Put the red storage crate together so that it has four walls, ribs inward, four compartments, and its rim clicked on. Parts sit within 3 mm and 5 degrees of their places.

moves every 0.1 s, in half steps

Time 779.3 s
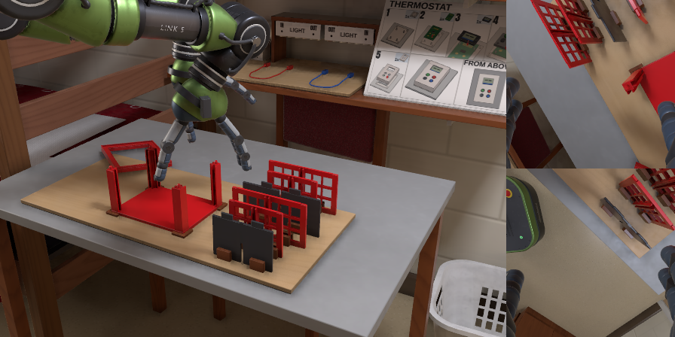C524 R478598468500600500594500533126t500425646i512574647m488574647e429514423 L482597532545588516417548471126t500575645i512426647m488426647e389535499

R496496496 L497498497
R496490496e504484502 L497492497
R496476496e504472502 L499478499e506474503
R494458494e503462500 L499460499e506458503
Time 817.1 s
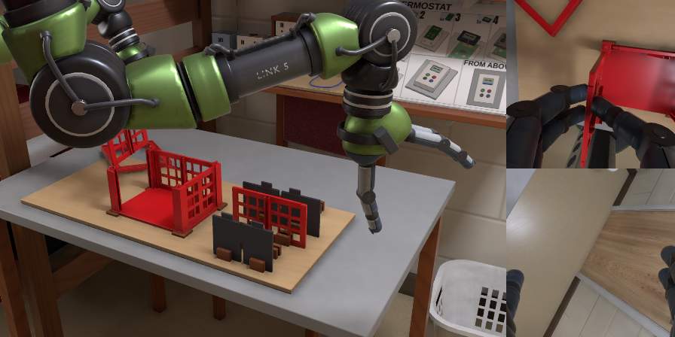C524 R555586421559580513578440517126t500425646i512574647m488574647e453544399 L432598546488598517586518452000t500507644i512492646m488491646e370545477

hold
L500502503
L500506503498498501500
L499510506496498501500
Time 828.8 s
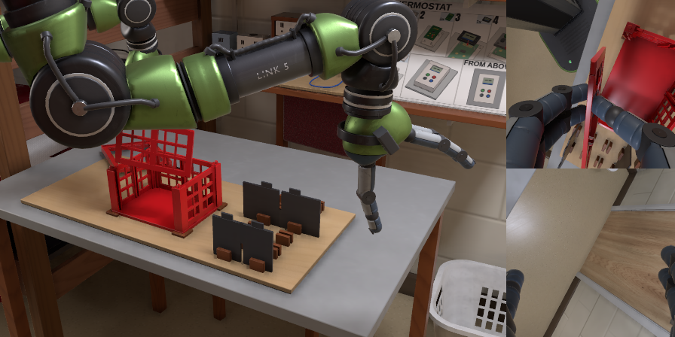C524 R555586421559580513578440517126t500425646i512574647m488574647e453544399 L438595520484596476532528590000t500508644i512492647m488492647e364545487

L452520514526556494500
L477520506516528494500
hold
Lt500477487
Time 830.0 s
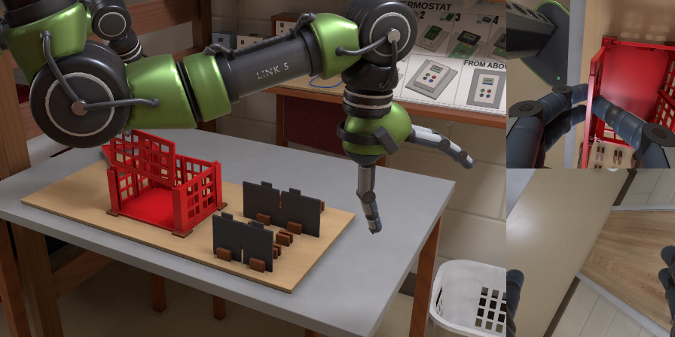C524 R555587421559580513578440517126t500425646i512574647m488574647e453544399 L434599522485598487549518585000t500508644i512492647m488492647e352541484

L497512500496500495500
L497512500496500493500
L496510501496500493500
L493510501495500491500
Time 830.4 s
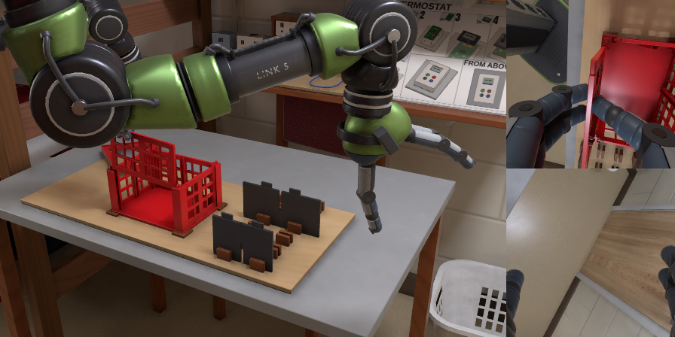C524 R555586421559580513578440517126t500425646i512574647m488574647e453544399 L434602522489598485550519585000t500508644i512492647m488492647e352540482

L491510502496500493500
L490512503496500493500
L491512502
L491512502
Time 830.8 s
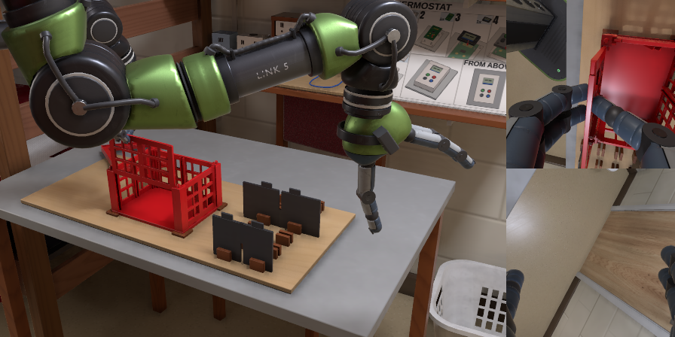C524 R555586421559580513578440517126t500425646i512574647m488574647e453544399 L433604522492598483550518584000t500508644i512492647m488492647e351540479

L496508501499500498500
hold
L497500500
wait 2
L497500500
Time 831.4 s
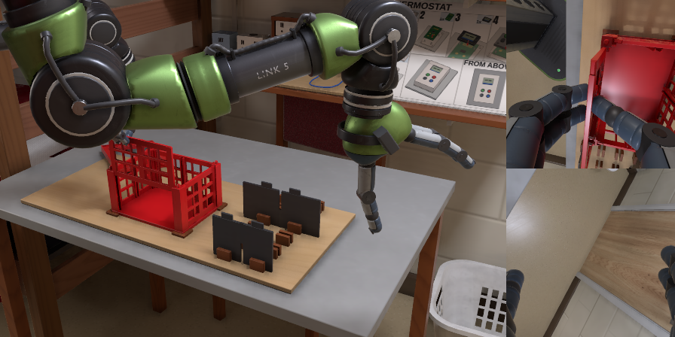C524 R555587421559580513578440517126t500425646i512574647m488574647e453544399 L432604522493598483550518584000t500508644i512492647m488492647e350539478

L497510500
L497526500
L497550500
L498572501
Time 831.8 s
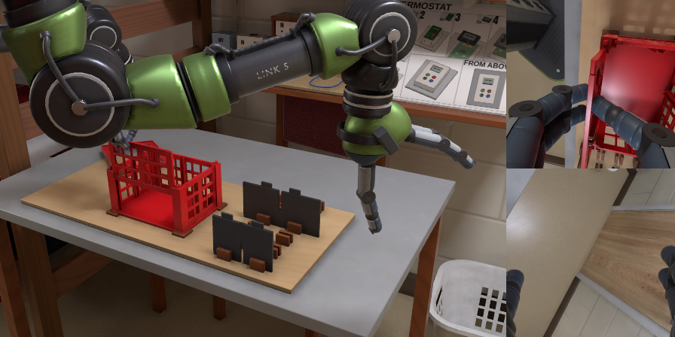C524 R555586421559580513578440517126t500425646i512574647m488574647e453544399 L432608522493598483550519584000t500508644i512492647m488492647e351540478

L497584500
L499588498
L497574497
L497554497t500483491i500517491m500517491
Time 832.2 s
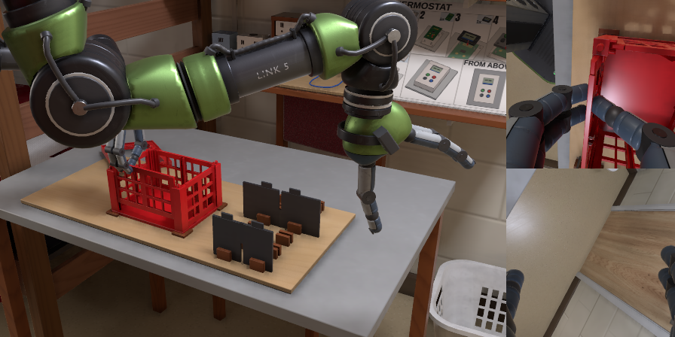C524 R555587421559580513578440517126t500425646i512574647m488574647e453544399 L432622522493598483550519584000t500508644i512492647m488492647e353541479

L499530498t500494498i500506498m500506498
Lt500501500i500499500m500499500
Lt500502500i500498500m500498500
Lt500503500i500497500m500497500
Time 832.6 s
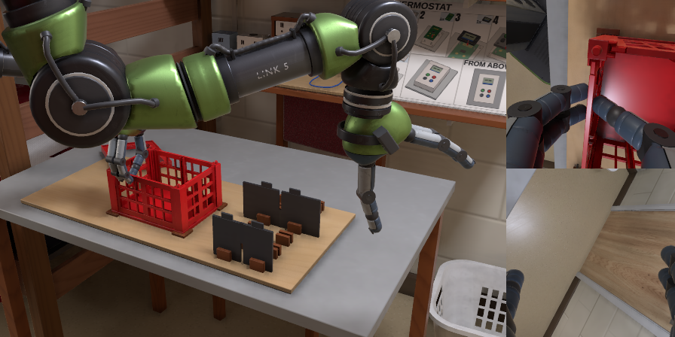C524 R555586421559580513578440517126t500425646i512574647m488574647e453544399 L432626522493598483550519584003t500510645i512491647m488491647e354541480

Lt500504499i500496499m500496499
Lt500513500i500488500m500488500
Lt500511501i500489500
Lt500508501m500491500
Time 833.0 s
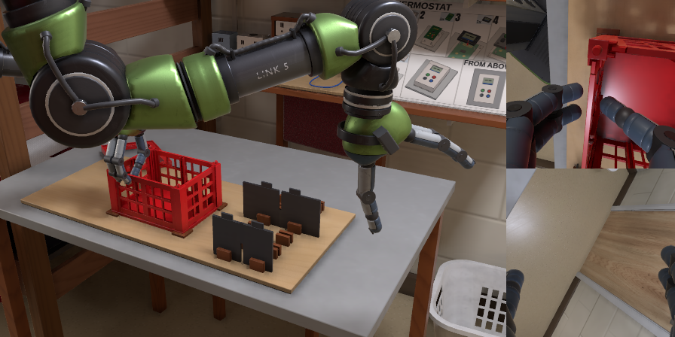C524 R555587421559580513578440517126t500425646i512574647m488574647e453544399 L432626522493598483550519584021t500520645i512482647m488482647e354541480

hold
Lt500501500
hold
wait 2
L498486501
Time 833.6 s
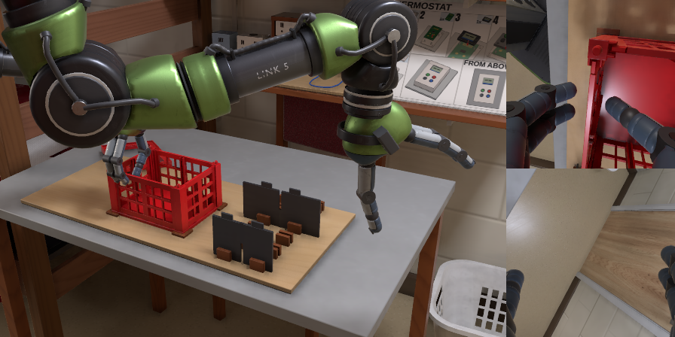C524 R555586421559580513578440517126t500425646i512574647m488574647e453544399 L432626522493598483550519584028t500523645i512478647m488478647e354541480

L501470502
L514450498502500499500
L534438497
L570446493506500498500
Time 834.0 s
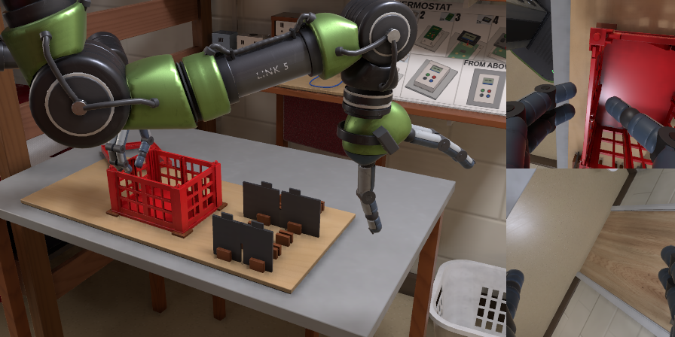C524 R555586421559580513578440517126t500425646i512574647m488574647e453544399 L436618522493598484550517585028t500523645i512478647m488478647e354541481

L606464490507500496500
L632480486509500495500
L648486483509498495500
L653492484510498494500
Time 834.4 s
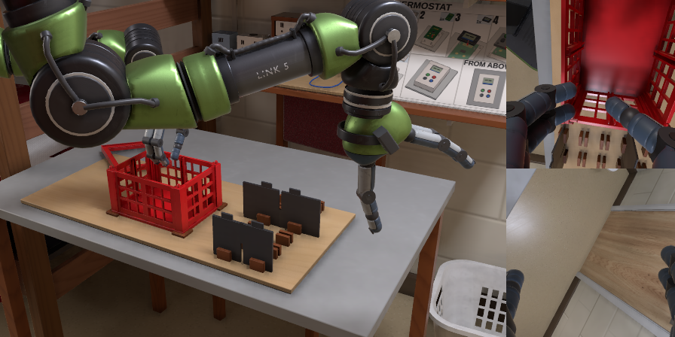C524 R555587421559580513578440517126t500425646i512574647m488574647e453544399 L458615521496599489550512586028t500523645i512478647m488478647e365545490

L655494485510498494500
L652500485510500494500
L652502485510500494500
L646506485510500494500
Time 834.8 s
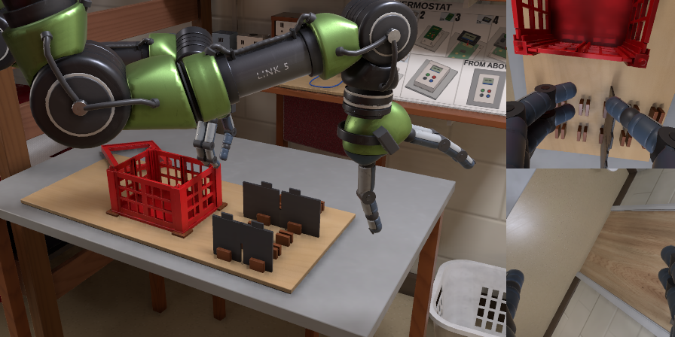C524 R555587421559580513578440517126t500425646i512574647m488574647e453544399 L484615519498600495550505586028t500523645i512478647m488478647e387548496

L639506485509498495500
L610506489507498496500
L579504491506500498500
L541502497
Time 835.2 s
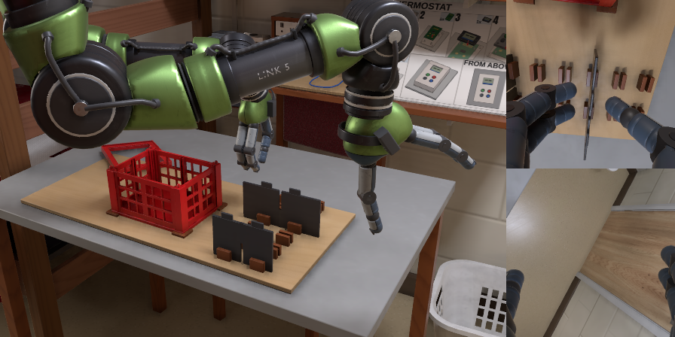C524 R556587421559580513578440517126t500425646i512574647m488574647e453544399 L502617517499600499550501587028t500523645i512478647m488478647e407545497

L517498499
L503498500500500497500
hold
hold
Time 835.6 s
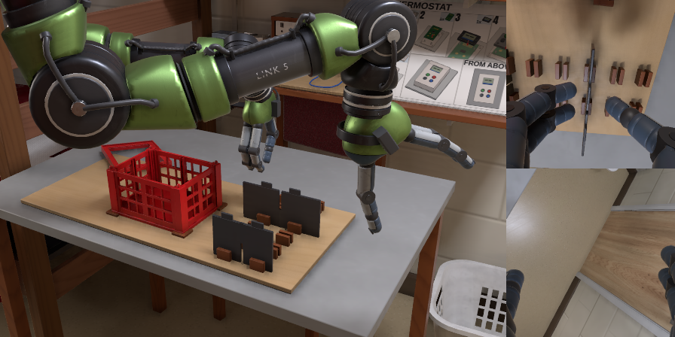C524 R555586421559580513578440517126t500425646i512574647m488574647e453544399 L503616517500600500550500587028t500523645i512478647m488478647e409544497

hold
L498514501
L498532501
L497558500501500502500
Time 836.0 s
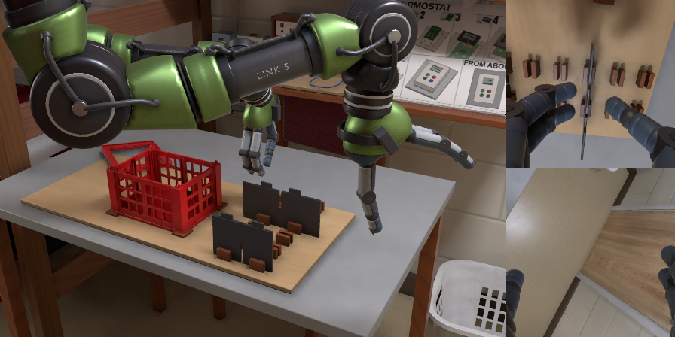C524 R555587421559580513578440517126t500425646i512574647m488574647e453544399 L503620517500600500550500587028t500523645i512478647m488478647e410544497

L497574500
L497572500
L497556500
L497534500
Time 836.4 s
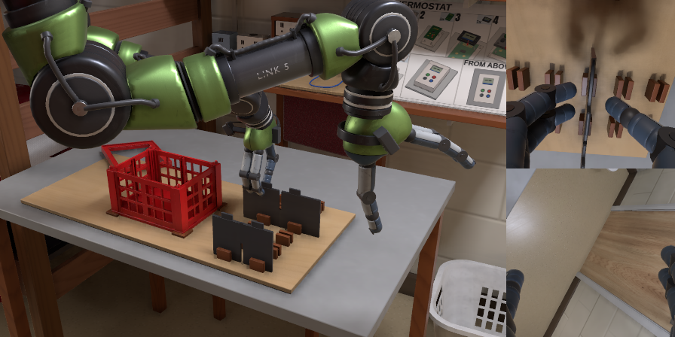C524 R555587421559580513578440517126t500425646i512574647m488574647e453544399 L503631517499600500550500587028t500523645i512478647m488478647e414543497

hold
hold
Lt500496500i500505500m500504500
Lt500495500i500506500m500505500
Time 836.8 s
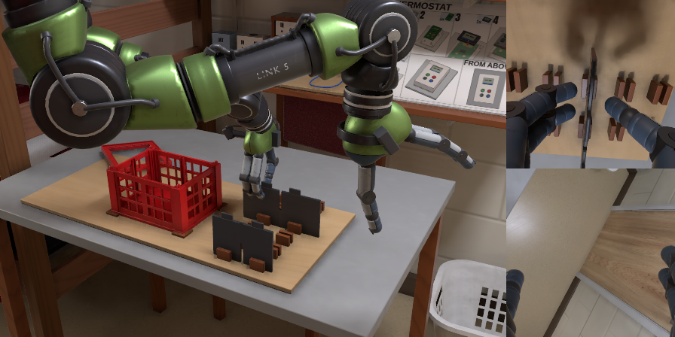C524 R555587421559580513578440517126t500425646i512574647m488574647e453544399 L503632517500600500550500587025t500521645i512480647m488479647e415543497

Lt500495500m500505500
Lt500495500i500506500m500505500
Lt500495500i500506500m500505500
Lt500495500i500506500m500505500
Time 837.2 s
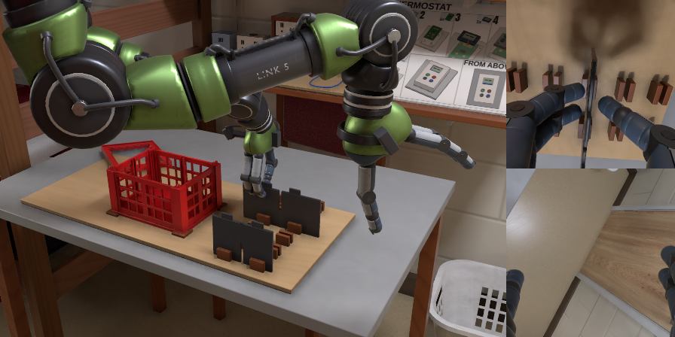C524 R555587421559580513578440517126t500425646i512574647m488574647e453544399 L503632517500600500550500587012t500515645i512487647m488485647e415543497

Lt500495500i500506500m500505500
Lt500495500i500506500m500505500
Lt500495500i500506500m500505500
Lt500495500i500505499m500505500
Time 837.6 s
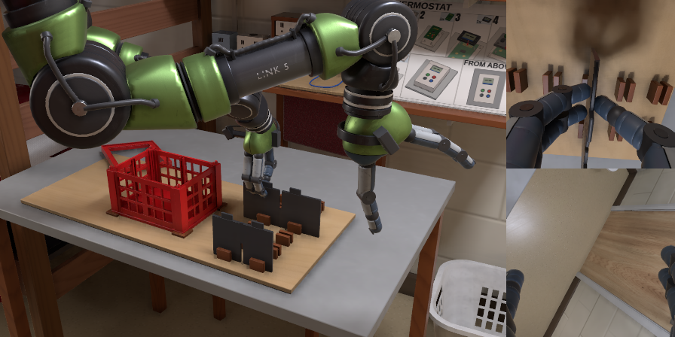C524 R555587421559580513578440517126t500425646i512574647m488574647e453544399 L503632517500600500550500587002t500510646i512492648m488491647e415543497

L498496501t500500499i500501499m500505500
L498484501t500495497i500506497m500504498
L498464501t500485492i500514493m500511494
L498432501t500475486i500520490m500517491
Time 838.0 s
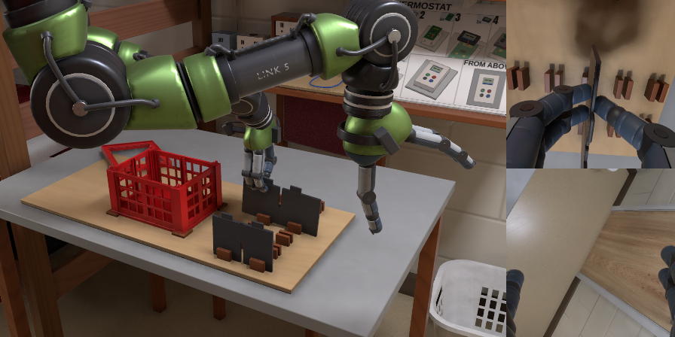C524 R555587421559580513578440517126t500425646i512574647m488574647e453544399 L503629517500600500550500587000t500509645i512494646m488493646e414543497

L498404501t500474485i500522489m500519490
L498384501
L497382503m500519490
L497400503
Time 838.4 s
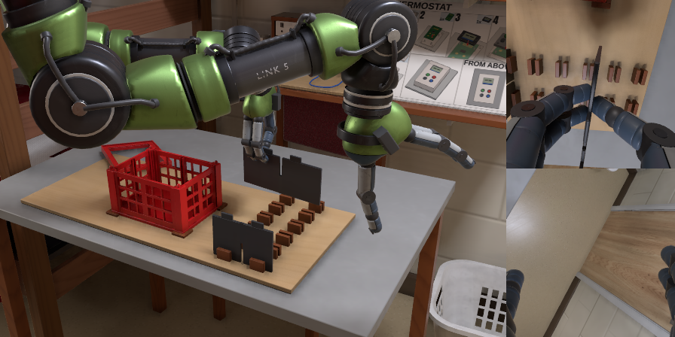C524 R555586421559580513578440517126t500425646i512574647m488574647e453544399 L503611518500600501550499587000t500508644i512494647m488493646e409544497

L497428500
L497458500
hold
hold
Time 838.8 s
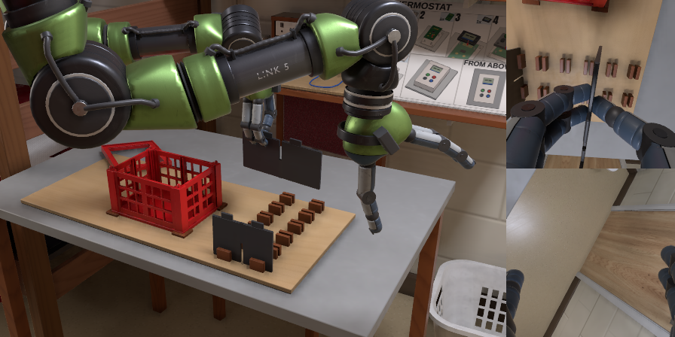C524 R555587421559580513578440517126t500425646i512574647m488574647e453544399 L503604518500600500550500587000t500508644i512494647m488493646e408545497

hold
hold
L484486506
L465474511498500501500
L429466521497500503500
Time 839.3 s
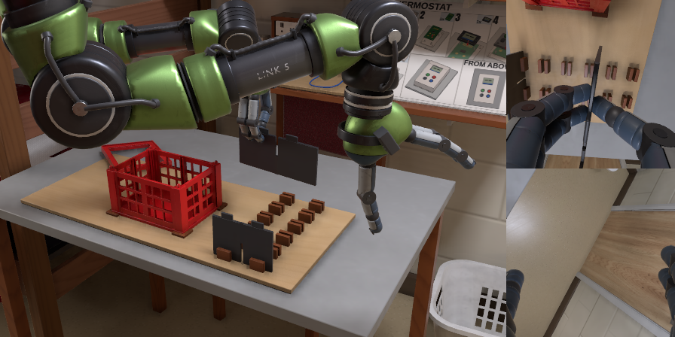C524 R555587421559580513578440517126t500425646i512574647m488574647e453544399 L500601519499600500550500587000t500508644i512494647m488493646e406545497

L397470529495500504500
L370480538495498504500
L358492543495498507500
L354498547495498507500
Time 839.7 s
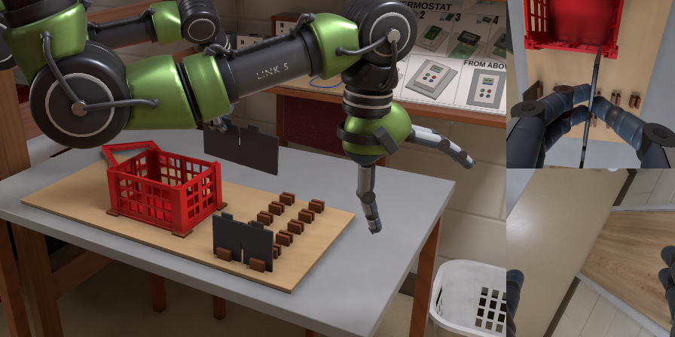C524 R555586421559580513578440517126t500425646i512574647m488574647e453544399 L479599525497600497549504587000t500508644i512494647m488493646e390547496

L352498548495498507500
L351496549495498507500t500477487m500520489
L352496548495498507500
L363500545495498507500
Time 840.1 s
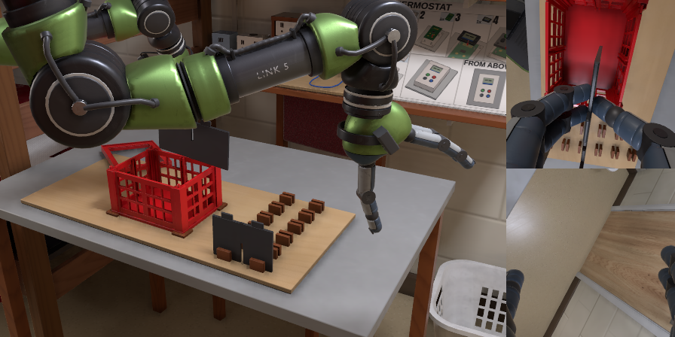C524 R555586421559580513578440517126t500425646i512574647m488574647e453544399 L455598533494600494548509587000t500508644i512494647m488493646e371546491

L383508538497498505500
L418518527
L452524514500500503500
L477518506
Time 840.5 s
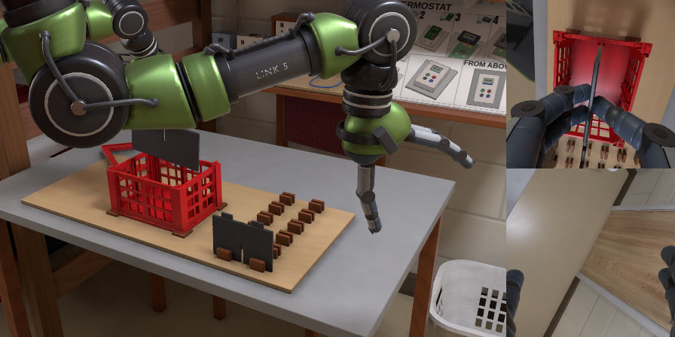C524 R555586421559580513578440517126t500425646i512574647m488574647e453544399 L442601537492599492547511587000t500508644i512494647m488493646e363544483

L491510502
hold
L497500500
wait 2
L499502498
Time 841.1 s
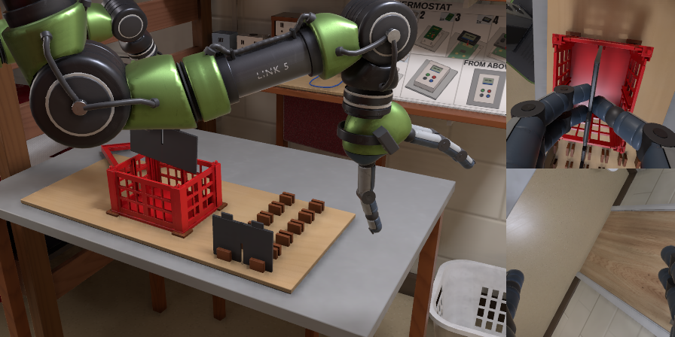C524 R555586421559580513578440517126t500425646i512574647m488574647e453544399 L441602537491599492547511587000t500508644i512494647m488493646e363544483

L499506498
L499510498
L499512498499498498500
L499512496497498497500
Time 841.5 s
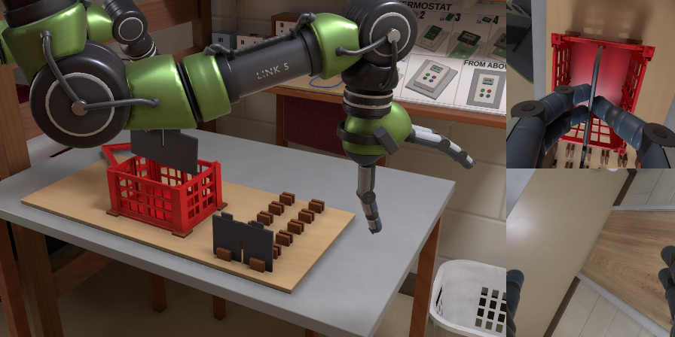C524 R555587421559580513578440517126t500425646i512574647m488574647e453544399 L441604537491599492547511587000t500508644i512494647m488493646e363544483

L499512496496500495500
L497512500498500494500
L496512501496500493500
L494510502496500493500
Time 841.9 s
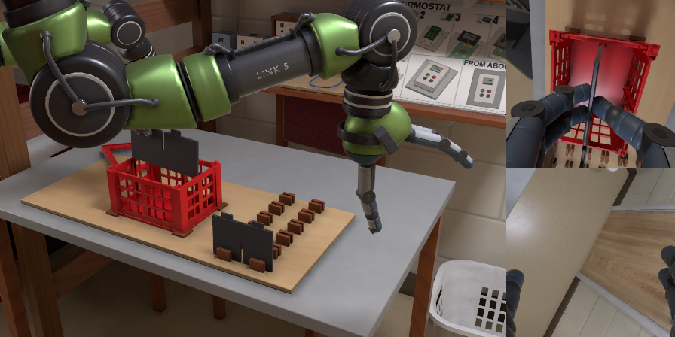C524 R555586421559580513578440517126t500425646i512574647m488574647e453544399 L441606537494599491547511587000t500508644i512494647m488493646e362544482

L494510502496500493500
L494512502
L494514502499500496500
L494514502
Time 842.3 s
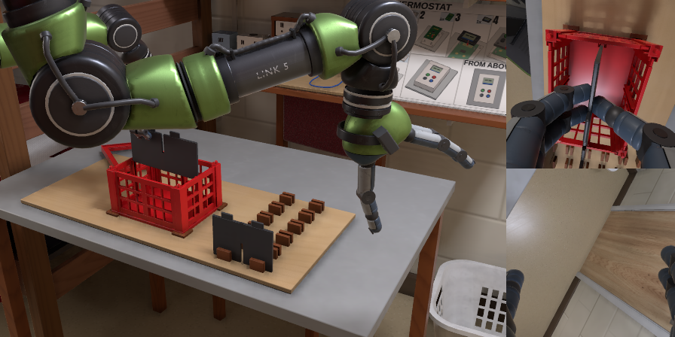C524 R555586421559580513578440517126t500425646i512574647m488574647e453544399 L440608537497599489548511587000t500508644i512494647m488493646e362543480

L496510501
L497506500499500498500
Lt500477488m500521488
L497500500
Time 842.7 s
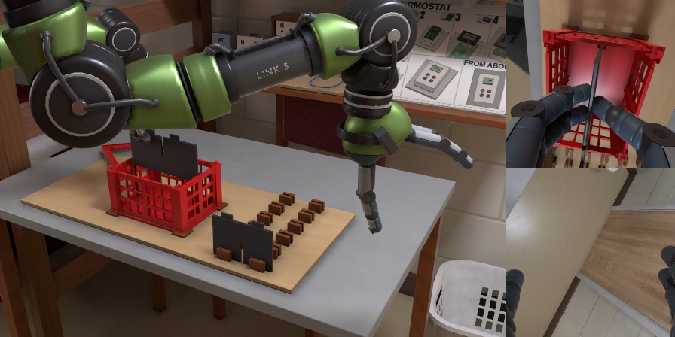C524 R555586421559580513578440517126t500425646i512574647m488574647e453544399 L440609537498599488548511587000t500508644i512494647m488493646e362543480

hold
hold
L499510498
L497524497
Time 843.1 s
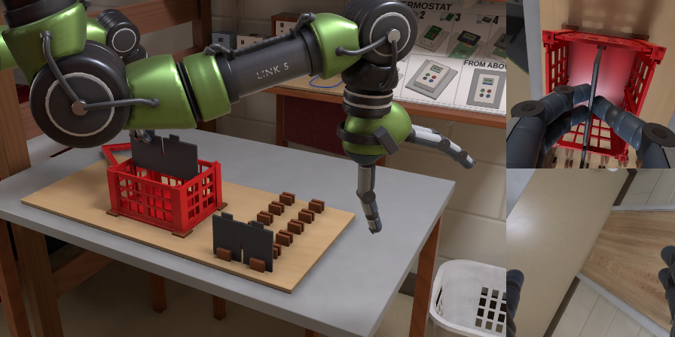C524 R555586421559580513578440517126t500425646i512574647m488574647e453544399 L440610537498599488548511587000t500508644i512494647m488493646e362543480

L497548500
L497568503
L498582504
L498584504
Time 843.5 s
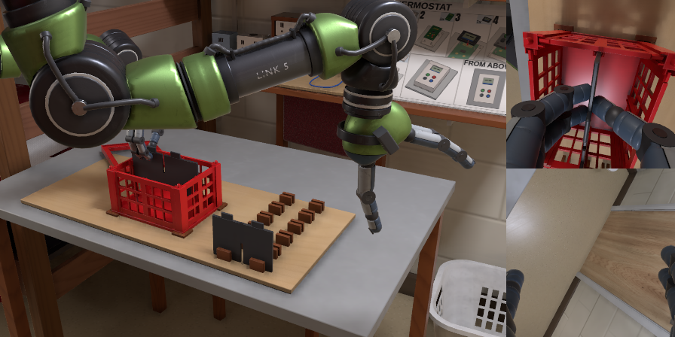C524 R555586421559580513578440517126t500425646i512574647m488574647e453544399 L440622538498599488548511587000t500508644i512494647m488493646e363544481

L498570501
L497552497t500483491i500517491m500516491
L499528496t500494498i500506498m500506498
Lt500501500i500499500m500499500
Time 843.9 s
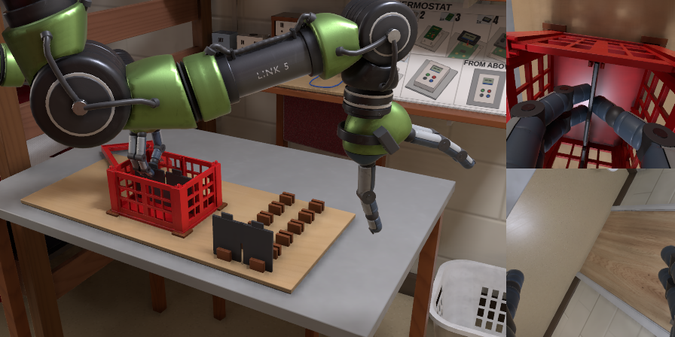C524 R555586421559580513578440517126t500425646i512574647m488574647e453544399 L440630537498599488548511587000t500509645i512493647m488492646e366545482

L497502497t500502500i500498500m500498500
Lt500503500i500497500m500497500
Lt500504499i500496499m500496499
Lt500514500i500486499m500488500
